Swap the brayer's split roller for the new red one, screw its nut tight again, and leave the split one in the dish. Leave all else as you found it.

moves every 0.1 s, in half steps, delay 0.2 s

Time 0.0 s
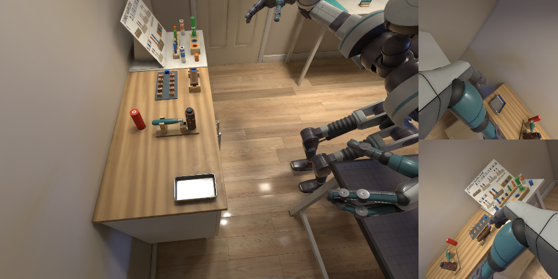C555 R556596481447541426427522564119t521487652i530630654m506630654e655627589 L578601300425537556553483583119t521513652i530370654m506370654e716647253

hold
B505500504
B517500515
B532500528
B546500540
B554500546
B555500548
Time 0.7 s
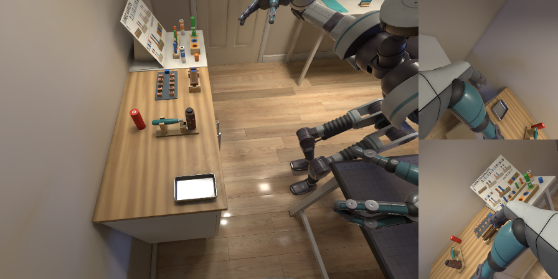C555 R545596472451540423423521560119t521486652i530630654m506630654e641628586 L578600292422536551548483586119t521514652i530370654m506370654e717647253

B550500544
B540500535
B526500522
B510500509
hold
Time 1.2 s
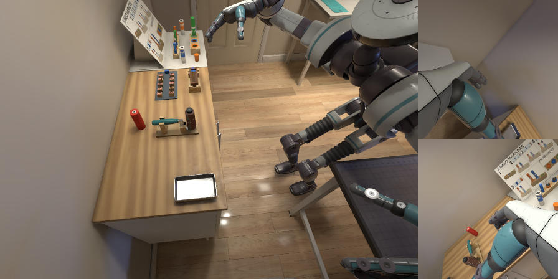C555 R511597441464541416415522547119t521486652i530630654m506630654e589627569 L571601269415537539535482592119t521514652i530370654m506370654e717647253

hold
hold
hold
hold
hold
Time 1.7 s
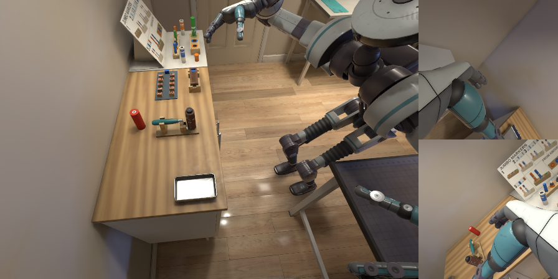C555 R511596441464541416414522547119t521486652i530630654m506630654e584627567 L573600269415536538534483592119t521514652i530370654m506370654e717647253

hold
hold
hold
hold
hold
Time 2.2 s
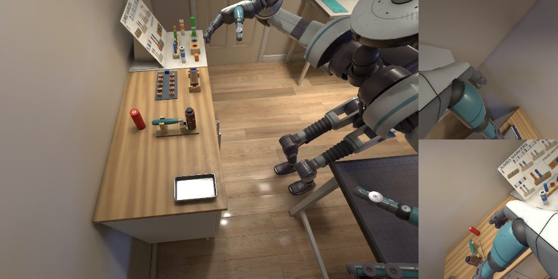C555 R511596440464541416414522547119t521486652i530630654m506630654e584627567 L572601268415537538534483592119t521514652i530370654m506370654e717647253

L500500502
L497500504
L495500503500502500500
L493502503e494504497
L493502505500502500500e490506496
L492500509502502500500e489506496
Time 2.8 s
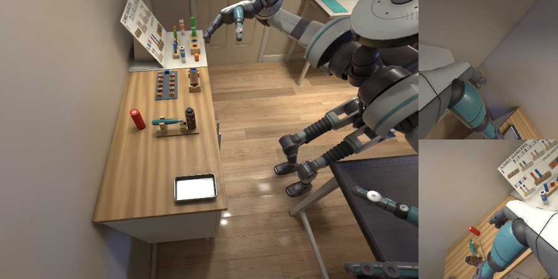C555 R511596440464541416414522547119t521486652i530630654m506630654e584627567 L572601269415537538534483592119t521514652i530370654m506370654e717646253

L490500509502502500500e493504495
L488502510500504500500e491504494
L488502510500504500500e489506494
L488502512500504502500e489508496
L487502514502504502500e482506497
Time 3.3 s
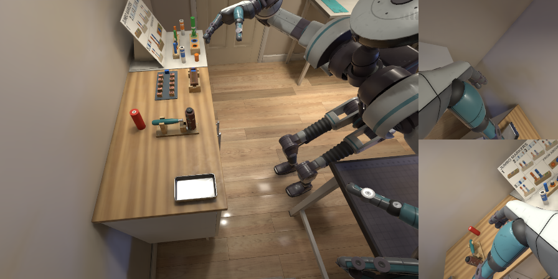C555 R511597440464541416414522547119t521486652i530630654m506630654e584627567 L569601271416536541537482591119t521514652i530370654m506370654e714647252

L485502514502504500500e485506493
L483502515500506500500e481500493
L483502517500506500500e481502493
L483500519500506500500e477502492
L483500519500506500500e481502491
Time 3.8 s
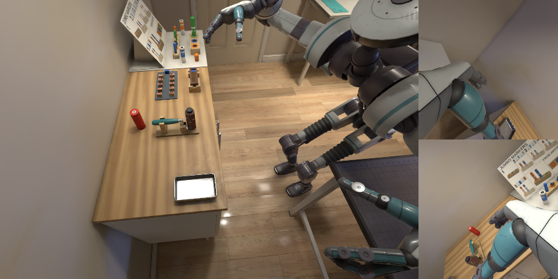C555 R511597440464541416414522547119t521486652i530630654m506630654e584627567 L566602275418535545541482590119t521514652i530370654m506370654e709648250

L480502521500506502500e479500492
L480500523500506502500e477500492
L480500523500506500500e473500491
L482500523500506500500e475498492
L482500525500508500500e477498492
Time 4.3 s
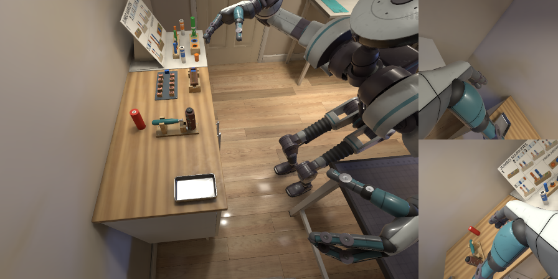C555 R511596440464541416414522547119t521486652i530630654m506630654e584627567 L561602281420535549546482587119t521514652i530370654m506370654e703648248

L480500525500508500500e475496492
L480500525498506500500e477494490
L481500527498506500500e477494490
L481498527498508500500e473494491
L481500527498508500500e475492492
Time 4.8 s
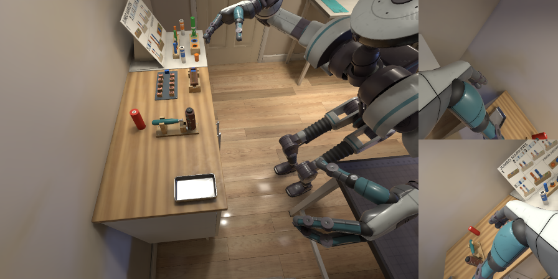C555 R511596440464541416414522547119t521486652i530630654m506630654e584627567 L555602288424536554551483584119t521514652i530370654m506370654e696647245

L481500527498506500500e475490492
L483500528496506499500e475492492
L483498526496506499500e477488492
L483500526496506499500e479488492
L484500524496506499500e481486493
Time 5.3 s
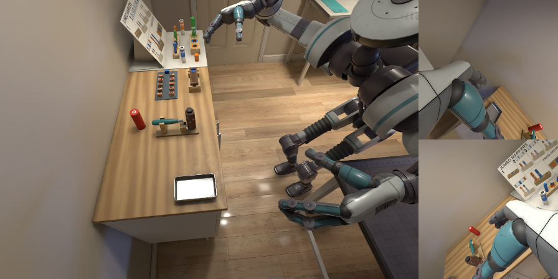C555 R511596440464541416414522547119t521486652i530630654m506630654e584627567 L551602296427538557556485581119t521514652i530370654m506370654e690644243

L486500524496506499500e481486493
L486500524496506499500e481486493
L486500522496506499500e481484495
L488500520496504499500e483486495
L488502520496504499500
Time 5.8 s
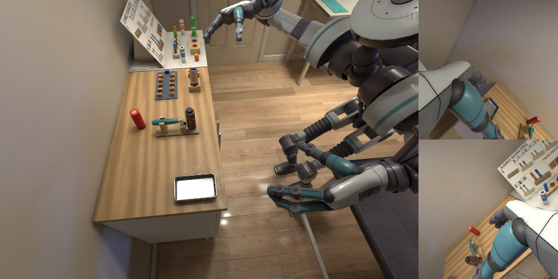C555 R511597440464541416414522547119t521486652i530630654m506630654e584627567 L546602303431541560561487579119t521514652i530370654m506370654e684639241

L489502518496504499500
L491502517496504497500e491480494
L491504515496504497500e492472497
L492502513494502499500e495478495
L494502511494502499500e494478497
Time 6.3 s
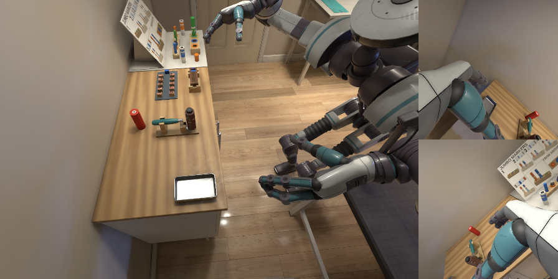C555 R511596440464541416414522547119t521486652i530630654m506630654e584627567 L544603308434544561564490577119t521514652i530370654m506370654e680634240

L494504511496502497500e494478497
L494504509496502497500e496478497
L495504507494502499500e498480498
L495502505e498480500
L497502504496500497500e500478498
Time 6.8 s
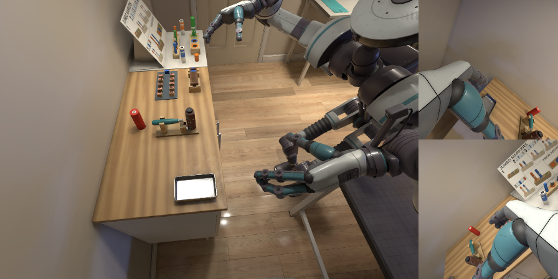C555 R511596440464541416414522547119t521486652i530630654m506630654e584627567 L542604311436548560565492576119t521514652i530370654m506370654e678628239

L498504502496500497500e502480498
L498504502496500499500e504484499
L498504500496500499500e502484500
L498504500496500497500e502484498
L500506500496500497500e502484500
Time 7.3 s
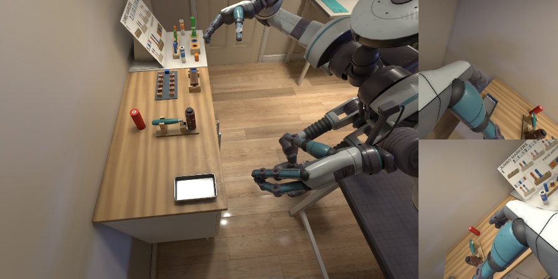C555 R511597440464541416414522547119t521486652i530630654m506630654e584627567 L541605312437551558565494576119t521514652i530370654m506370654e678623238

L500504498e506486501
L501504496498500500500e508488501
L499504496496500499500e504486501
L499504496e502488502
L501504496498498498500e502490500
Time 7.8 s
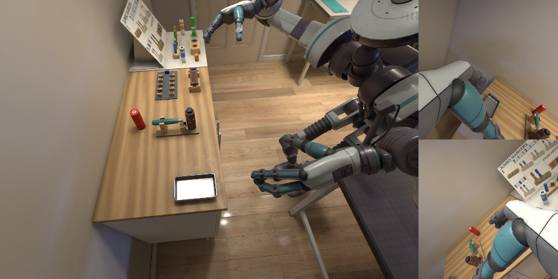C555 R511596440464541416414522547119t521486652i530630654m506630654e584627567 L541606312438554557565495576119t521514652i530370654m506370654e679619238

Le502490500
L501502496498498500500
L501504496
L501504496498500500500e504492501
L501502496e506490501
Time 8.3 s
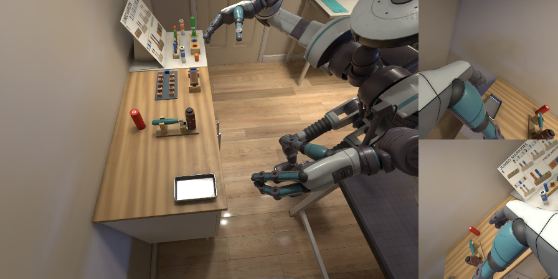C555 R511596440464541416414522547119t521486652i530630654m506630654e584627567 L541607310438556555564496577119t521514652i530370654m506370654e680617239

L501502494e508492501
L501502494498498498500e502494498
L501502496
L500502498
L500502498
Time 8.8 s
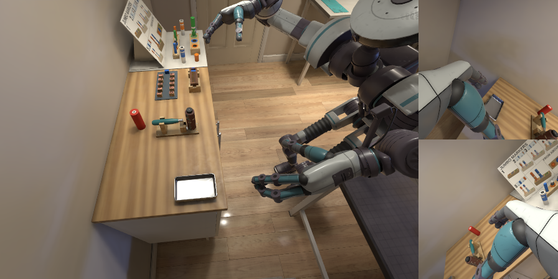C555 R511596440464541416414522547119t521486652i530630654m506630654e584627567 L541608309438557554564497577119t521514652i530370654m506370654e682615239

L500502498
L500502498
hold
hold
hold
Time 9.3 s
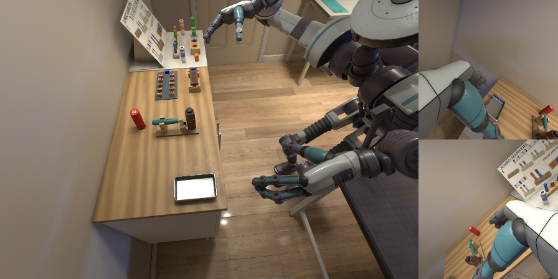C555 R511596440464541416414522547119t521486652i530630654m506630654e584627567 L541609309438557553563497577119t521514652i530370654m506370654e682615239

hold
hold
Ri501500500
Ri502500500m502500500
Ri503500500m503500500
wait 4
Ri501500500
Lm500501500
Li498500500m500515501
Li495500500m500553484
Li493500499m502570455
Li494500499m503554446
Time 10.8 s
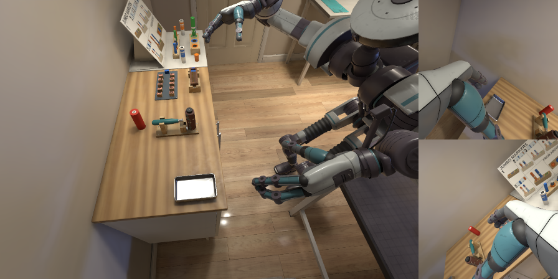C555 R511596440464541416414522547119t521486652i534629654m509630654e584627567 L541609309438557553563497577119t521514652i530370654m506374655e682615239

Lm502522460
Lm501505483
Lm500502492
Lm500500495
hold
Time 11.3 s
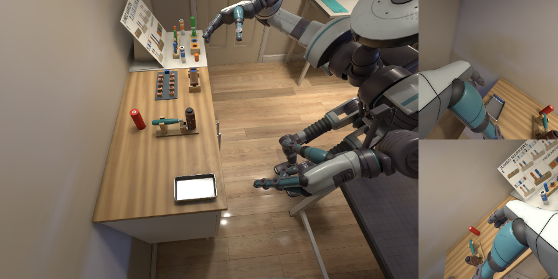C555 R511596440464541416414522547119t521486652i534629654m509630654e584627567 L541609309438557553563497577085t521514652i522371653m508445598e682615239

hold
R496502501500504498500t500502501i500495501m500498500e454554470 L500500502t500498501i500509502
R493504493t500505501i500491501m500494500e408604432 L497502504t500494501i500513502
R491506480501502496500t500509501i500489500m500491500e407582427 L491504505t500491501i500514501
R492506478503504494500t500511501i500490500m500489500e442522460 L491504505t500489501i500512500
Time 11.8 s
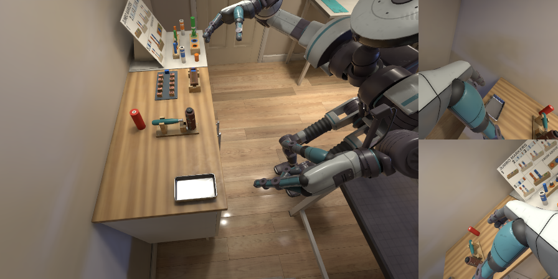C555 R511596441464541416415522548119t521487652i534628654m509630654e581632565 L541608309438557553563497577084t521514652i522373653m508445593e682615239

R495502483503504496500t500511501i500490500m500489500e474484485 L497500506t500489501i500511500
R498502488503504496500i500490500m500489500e481482491 L501498506i500511500
R496504489501504496500i500489500m500489500e478494486 L499498508498500500500t500496498i500511500
R489510482501508494500t500501498i500489500m500489500e459500469 L492502509t500494499i500506500
R481514468504512489500t500505499i500489500m500489500e430502446 L485504514t500491499i500505500e480496497
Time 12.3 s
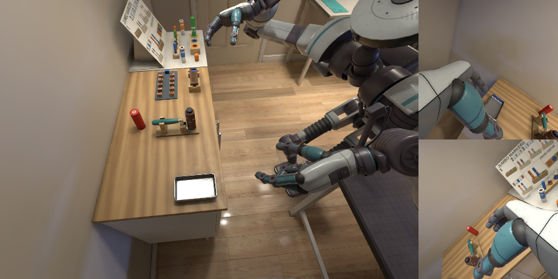C555 R509598436463544418417524551090t522502655i534610655m509614654e566640555 L540609310438557553563497577058t522499654i522394654m508445593e680615238

R479514456504516487500t500508499i500489500m501489500e412498422 L485506516500502500500t500490500
R477514454505518485500t500510500i500489500m501489500 L485504516t500489500
R479514454505520485500t500511500i500489500m500489500 L485506518t500494500
R481512456505520483500t500511500i500489500m500489500 L482504523498502498500t500495500
R481512458505520483500t500511500i500495500m500489500e439468431 L479506527t499500500i500501500
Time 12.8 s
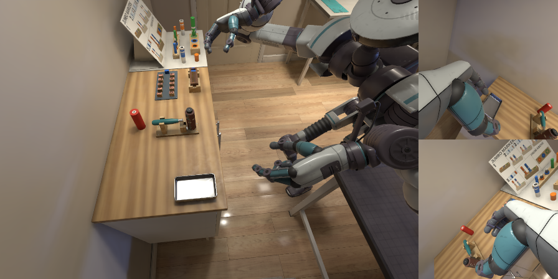C555 R504601428458549424427531561065t522510653i534593655m509596654e549639539 L537610314438558553564498577042t522487653i522402654m508445593e674615238

R481514458505520483500t500511500i500495500m500495500e460430461 L477506529498502500500t500491499i500510499m500500498
R482512460505520481500t500511500m500495500e473404479 L479506529t500499500i500501500m500500499
R484508465505520481500t500511500e480398484 L479504529500502500500t500494500i500505500
R483510467503520480500t500504499i500496499m500496499e487396482 L479506531498502500500t500502501i499495501m500500501
R481510466504520478500t501518495i499490497m499490496e487402471 L477506531498502500500
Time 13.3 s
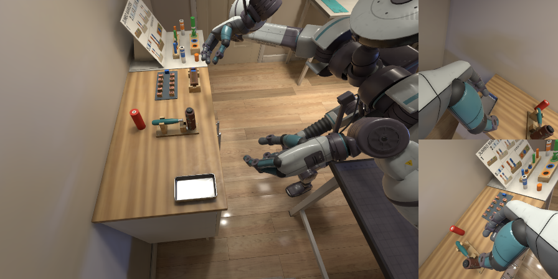C555 R499605417453560434445539574036t522527653i534582655m509583655e534626524 L531611321440559553565498576032t522479653i522408654m508445592e662616238

R479510466506522477500t500501500i500501500m500501500e484406461 L474506532498502500500
R479512458509524473500t500502500i500501500m500500501 L467508539498502500500
R475512453510528467500t501511498i499497499m500496499e483394430 L464510547498504498500
R472514449512532464500t499498501i500503501m500502501e491378423 L457512552498504498500
R472510449515534462500e493384410 L456512553498504500500
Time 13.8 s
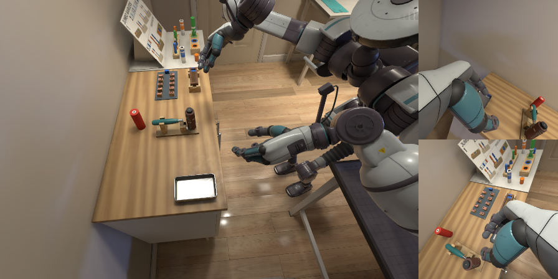C555 R494609408455572448471544585022t522537652i534578654m509579654e529601514 L525613330441560554567499574036t521480653i521403655m508445593e647618239

R473514447517534460500e493400395 L456512557496502499500
R470512448519534461500e501402389 L456512557496502499500
R470514450520534463500e509404378 L456512555498504500500
R472514451522534463500e517408365 L459510552498504500500
R475512453522530467500e526416360 L466508545
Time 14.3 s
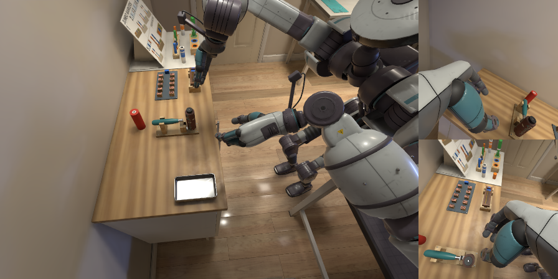C555 R487614394472592472514533593025t521535653i534581655m509581655e528572489 L513616345444563554569500572036t522480654i521403655m508445593e625619245

R476512459521526471500e535424356 L472508536498502500500
R479510468518522479500e540438363 L479506527
R484506475515518484500e541452377 L484504522500502500500
R491504484510510491500e531472414 L491502515
Re517486462 L497500508
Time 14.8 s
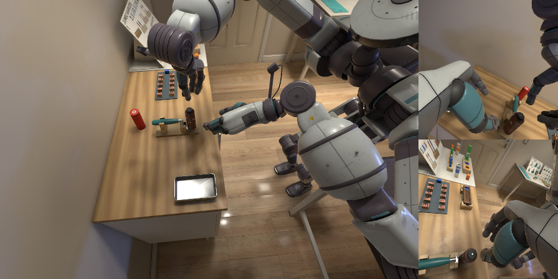C555 R481618384496600496546506589026t521535653i534581655m509581655e535551451 L504618356446564554571500570036t522480654i521403655m508445593e610619251

R500502502500500500500
hold
hold
hold
R500500498
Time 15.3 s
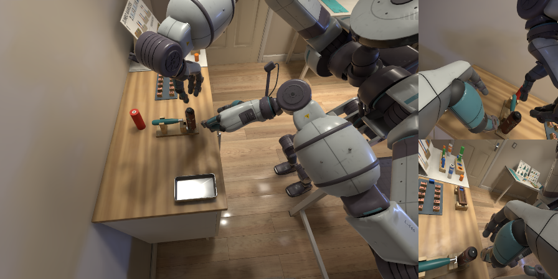C555 R480618382500600500550500587026t521535653i534581655m509581655e539547440 L503618358446564555572500570036t522480654i521403655m508445593e608619252

L500502498
L500500498
L500500498
hold
hold
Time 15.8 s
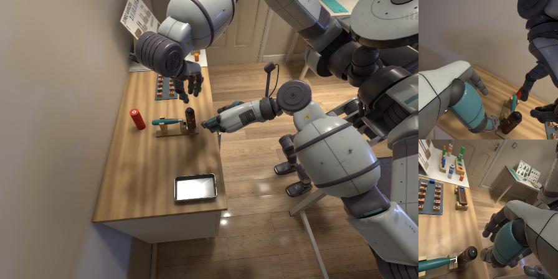C555 R480618382500600500550500587026t521535653i534581655m509581655e539547440 L503619357446564555571500570036t522480654i521403655m508445593e609620252

R496524499e485518506
R490546500e471538515
R488560502e465548516
R490558500e467548517
R496546499e471544517
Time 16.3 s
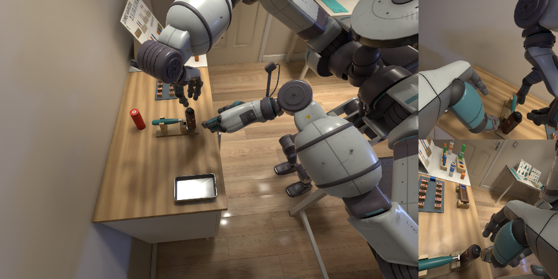C555 R479624382500600500550500587026t521535653i534581655m509581655e536551441 L503619357446564555571500570036t522480654i521403655m508445593e609620252

R500534500e477534514
R502530500e486522508
R500528500e491514503
R500518500e496508501
hold
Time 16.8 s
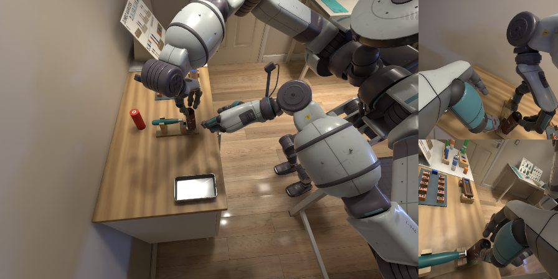C555 R478635382500600500550500587026t521535653i534581655m509581655e529561445 L503619357446564555571500570036t522480654i521403655m508445593e609619252

Rt501500500
hold
hold
hold
R498502502
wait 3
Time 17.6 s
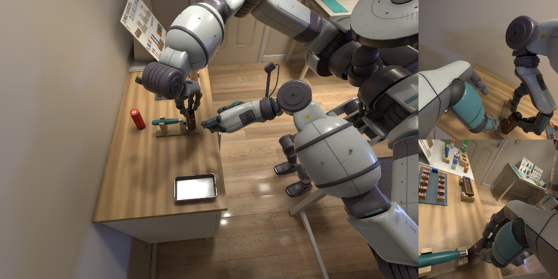C555 R478637382500600500550500587026t521535653i534581655m509581655e529562445 L503619357446564555571500570036t522480654i521403655m508445593e609620252

R500506500t500500501
R500508500
R500508500
Rt501500500i500499500
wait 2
R498500500502502500500t501498500i500502500m500503500
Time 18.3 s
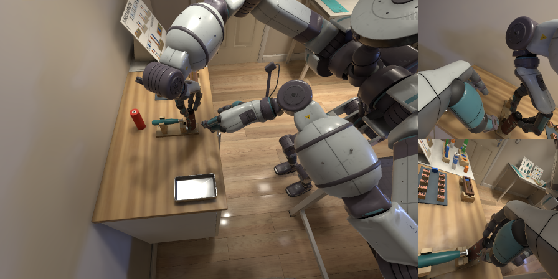C555 R478637382500600499550501587026t521535654i534581655m509581655e529562446 L503619357446564555571500570036t522480654i521403655m508445593e609620252

R500492500502506500500
R500492500500518498500t501498500
R500494500500534498500t500499500
R500500502500558500500
R498500502500576500500e490516509
R498500502500584500500
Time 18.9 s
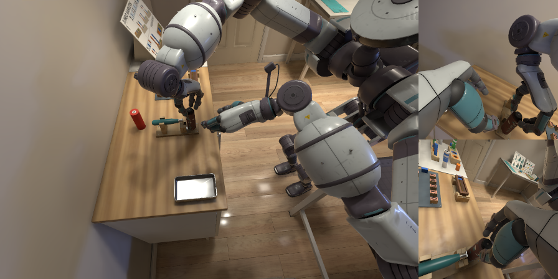C555 R478636382500600500562500579031t522533654i534583655m509584655e528563445 L503619357446564555571500570036t522480654i521403655m508445593e609620252

R500500500498584498500e484526544
R500500502498586498500
R497500504498586498500e487528579
R499498504498586500500e488526593
R501500504496584499500e495522603
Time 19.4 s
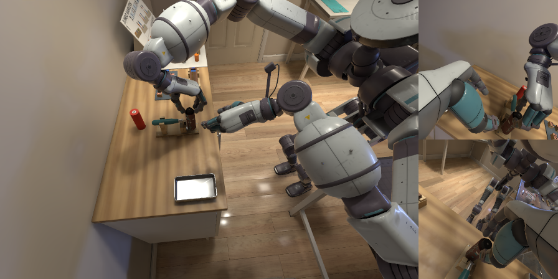C555 R478636382500600501599500515031t522532654i534583655m509584655e525568453 L503619357446564555571500570036t522480654i521403655m508445593e609620252

R502498502496578499500e501518600
R502498502496568499500e505516590 L500500500
R500496500496546499500
R500498500496526499500
hold
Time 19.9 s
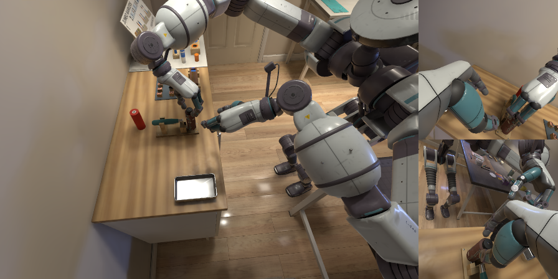C555 R478636383500600502583501445031t522532654i534583655m509584655e524573476 L503619357446564555571500570036t522480654i521403655m508445593e609620252

hold
hold
hold
Rt499505500i500495500m500496500
Rt499506500i500494500m500495500
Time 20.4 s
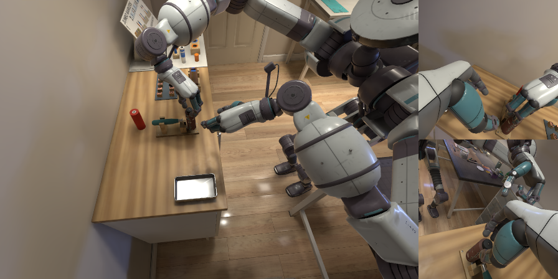C555 R478636383500600500577500436031t522532654i534583655m509584655e525573480 L503619357446564555571500570036t522480654i521403655m508445593e609620252

Rt500506500i500494500m500495500
R500500500500498500500t500505500i500494500m500494500
Rt500501500m500494500
R500500500500498500500t501509497i499495498m500496498
R500500500500496500500t503527490i498489495m499490494
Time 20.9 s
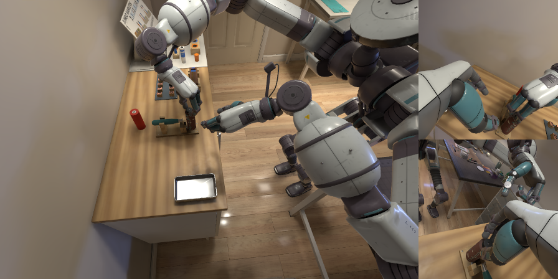C555 R478636383500600500577500436019t521538654i534576655m509578655e525573480 L503619357446564555571500570036t522480654i521403655m508445593e609620252

R498500500500494500500t505539483i497483493m499484491
R500500500500490500500t504538484i497482493m499483492
R500498500500486500500t504537484i497481493m499482492
R500498498500480500500t503531488i497484494m499485493
R500500498502472500500t502528489i497486495
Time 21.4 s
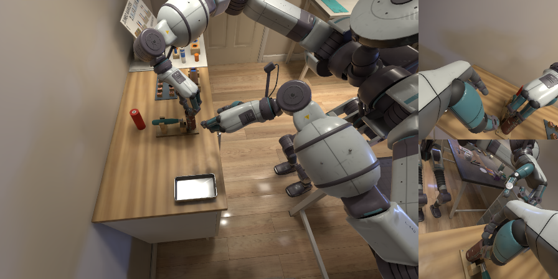C555 R478636383501600500580499440014t522541652i534575654m509577654e525574479 L503619357446564555571500570036t522480654i521403655m508445593e609620252

R500500498502464502500i497487495
R500498498500456502500t501530488i497486495
R500500498500432500500t500533486i497484494m500485493
R500502498502410500500t498534485i497483493e494506414
R503502496504414501500t496532486
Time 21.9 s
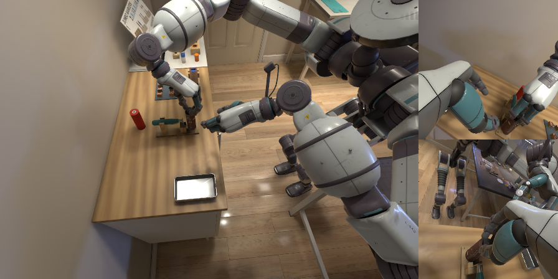C555 R478636383500600499594500465013t526541653i534574654m508575654e522576471 L503619357446564555571500570036t522480654i521403655m508445593e609620252

R503502496504434503500t496531487i497484494m500487494
R500502498502464502500
R500502500502486500500
R500502502t499530488i496486495
Rt498527490i497488496m500486494
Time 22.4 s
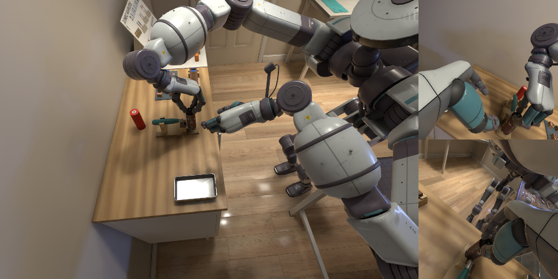C555 R478636382500600499597500526013t523542653i535573654m508577654e521578456 L503619357446564555571500570036t522480654i521403655m508445593e609620252

R500502500502496500500t499520493i498491497m500490496
R500504498502472502500t500507498i500497499m500496499e515466474
R500504498500444502500t501501500i500499500m500499500e528436452
R503504496500422502500e536426445
R502504498502406500500t498502500i499501501m501500500e531444463
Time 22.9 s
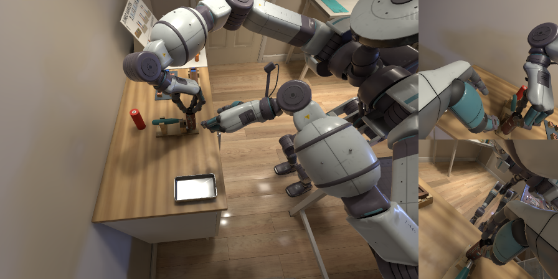C555 R477636383500600500593500535014t522541653i535574654m508577654e522575453 L503619357446564555571500570036t522480654i521403655m508445593e609620252

R502506498502398502500t498508498i498498500m501498499
R500506500502394502500t498514496i498495498m500495498e516464511
R500504500500394502500t499514496i498493498
R504504501500394502500e517462545
R504504501500394502500t500515496i499493498
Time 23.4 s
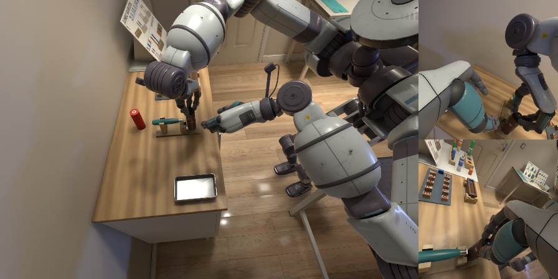C555 R478636382500600500535500594016t523540653i534575655m509577654e529561447 L503619357446564555572500570036t522480654i521403655m508445593e609620252

R504504501500394502500m500495498
R502504500500394502500t499512497m500496499e499506599
R502504500500392502500t499511497i499494498e484544619
R502506502498392500500t499510497e477574634
R502506502496394499500t499509497i499495498e479596636
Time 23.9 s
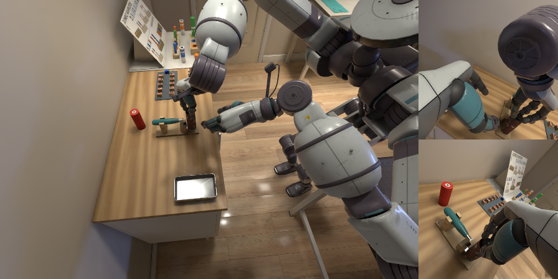C555 R478636382500600501442500581015t523541653i534575655m508577654e532556464 L503619357446564555572500570036t522480654i521403655m508445593e609620252

R501504504496394499500m501496499e492590631
R501504504496394499500i499494498
R502504502496398499500t499514496i498492497m500494498
R502504502496404499500t499517495i498491497m500493498e518548586
R500504502496412499500t500518494i498490497m500492497
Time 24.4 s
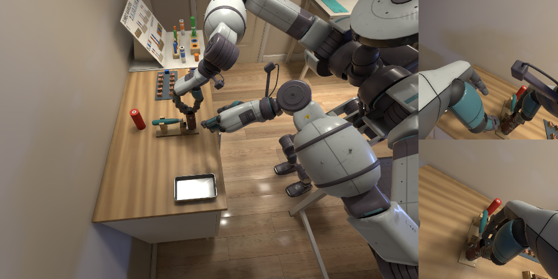C555 R478636382500600502400500496016t523540653i534576655m509577654e529575496 L503619357446564555571500570036t522480654i521403655m508445593e609619252

R500504502496418499500
R498502502496428497500
R498502502496444497500t500517495
R498502502496462499500e500522512
R500502500496482499500
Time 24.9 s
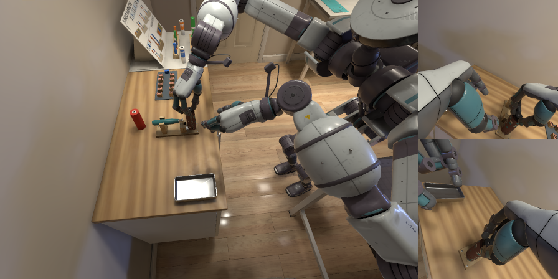C555 R478636383499600502433501426015t523541653i534576655m509577654e531586511 L503619357446564555571500570036t522480654i521403655m508445593e609620252

R500502500498494498500t500516495i498491497m499493498
Rt500515495i498492497m499494498
Rt500514496
Rt500509498i499495499m500496499
R498500502500502500500t500501500i500499500m501499500
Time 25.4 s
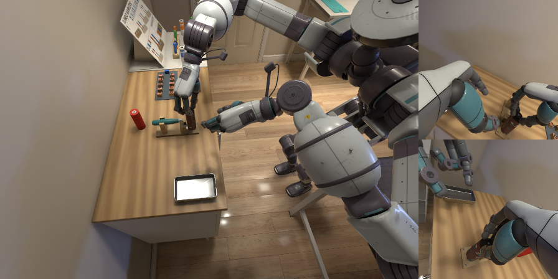C555 R478636383500600500447500415015t523541653i534575655m508577654e531589513 L503619357446564555571500570036t522480654i521403655m508445593e609619252

R498500502500504500500t500499500i500501500m501501500
R498502502500506500500m500501500
R500502500500510500500i500501500m500501500
R500500500500520500500t500500499i500501500m500501500
R500502500500536498500t500496500i500504500m500505500
